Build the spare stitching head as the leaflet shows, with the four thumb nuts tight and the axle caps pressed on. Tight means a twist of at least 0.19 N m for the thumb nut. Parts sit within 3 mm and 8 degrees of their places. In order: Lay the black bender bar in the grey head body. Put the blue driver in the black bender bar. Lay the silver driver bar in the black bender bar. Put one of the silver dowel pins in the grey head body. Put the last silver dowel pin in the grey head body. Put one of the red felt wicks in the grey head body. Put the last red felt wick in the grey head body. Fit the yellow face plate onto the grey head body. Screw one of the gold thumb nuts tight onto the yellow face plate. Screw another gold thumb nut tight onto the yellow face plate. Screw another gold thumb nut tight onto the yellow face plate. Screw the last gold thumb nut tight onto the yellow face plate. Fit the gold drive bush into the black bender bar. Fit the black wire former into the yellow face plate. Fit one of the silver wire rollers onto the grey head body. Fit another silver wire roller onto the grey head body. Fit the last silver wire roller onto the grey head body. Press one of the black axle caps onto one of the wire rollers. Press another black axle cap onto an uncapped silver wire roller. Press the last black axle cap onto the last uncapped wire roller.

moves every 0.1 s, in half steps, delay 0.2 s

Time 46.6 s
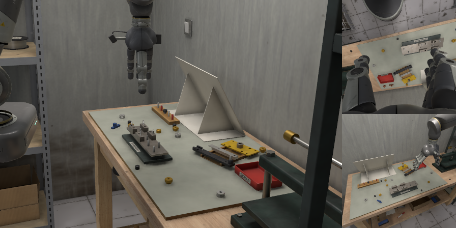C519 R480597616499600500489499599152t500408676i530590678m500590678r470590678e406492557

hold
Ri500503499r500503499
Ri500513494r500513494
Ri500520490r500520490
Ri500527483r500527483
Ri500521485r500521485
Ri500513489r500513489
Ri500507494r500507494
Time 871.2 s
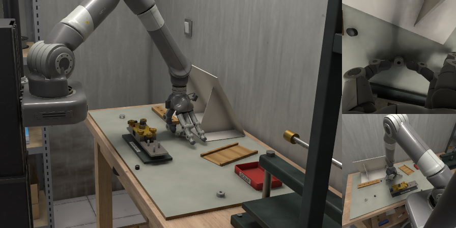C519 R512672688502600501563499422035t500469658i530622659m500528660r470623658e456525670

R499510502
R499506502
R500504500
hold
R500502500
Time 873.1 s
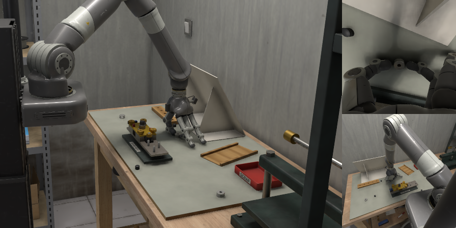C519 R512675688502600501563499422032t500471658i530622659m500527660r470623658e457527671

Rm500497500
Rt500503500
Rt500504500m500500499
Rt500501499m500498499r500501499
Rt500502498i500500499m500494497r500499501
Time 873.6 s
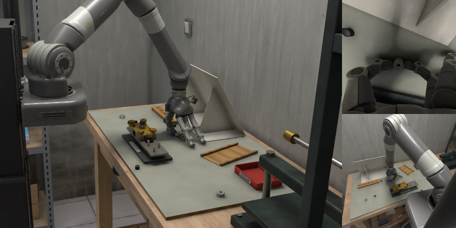C519 R511675688502600501563499422022t500475658i530621660m500520660r470623658e457527671

Rt500503498i500496503m500491496r500494505
Ri500493506m500492497r500491507
Rt500504498i500492506r500491507
Rt500505498i500492506r500492506
Rm500493497r500492506
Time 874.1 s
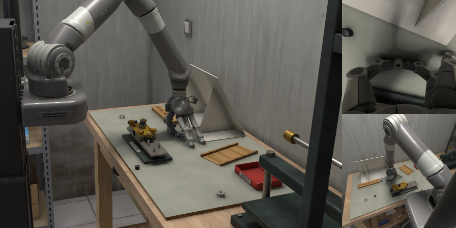C519 R512675688502600500563499422020t500475657i530617664m500518659r470618663e457527671

Ri500492505m500492497r500492506
R496500502
R496496502
R499494502i500492505r500494504
R500490500i500492505
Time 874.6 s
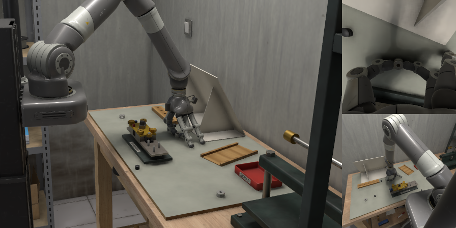C519 R512674688503600499563498422019t500476657i530612667m500518660r470613667e456526672

R500484500i500492505
R499482502i500492504r500496502
R498480499i500494503r500496502
R500476497i500495502r500495503
R500460497i500495502r500495503
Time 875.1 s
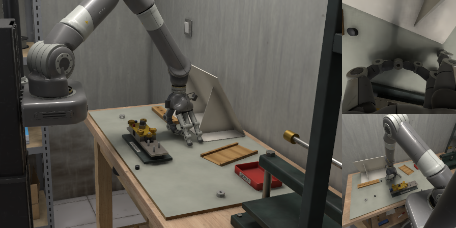C519 R511671688502600500563499422019t500476657i530601674m500518660r470606671e455523670

R498450496500496500500
R496454486500488500500
R494464475499478502500
R495478468499474502500
R493488467500472500500
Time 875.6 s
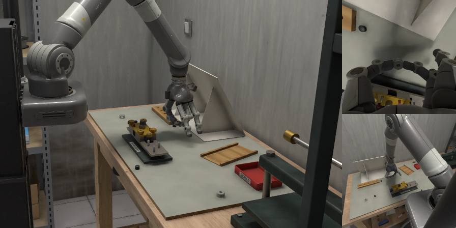C519 R511660686502600501566499425019t500476657i530595676m500518660r470601674e451517666

R492490465500470500500
R493490464499470502500
R493492464499470502500
R493494464500472500500
R492492465500472500500
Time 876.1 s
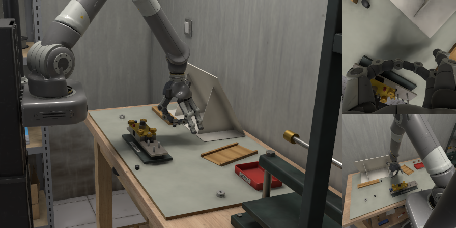C519 R510656676502600501586499449019t500476657i530595676m500518660r470601674e452510655

R490490464500470500500
R492490465500470500500
R493492464499472502500
R492492465499472502500
R492492465500472500500
